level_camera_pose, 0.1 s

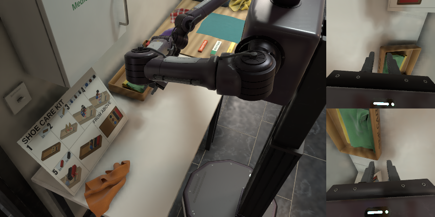R -28 896 1009, -46 87 -17, 85 38 -36, 29. L -61 897 927, -33 93 17, -85 -37 37, 30. Base. Camera 1781, 0 74 67, 100 0 0
R493724502454587483585538464029 L485724482467593517415463537030 B500500500

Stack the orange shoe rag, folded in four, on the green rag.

B494555499
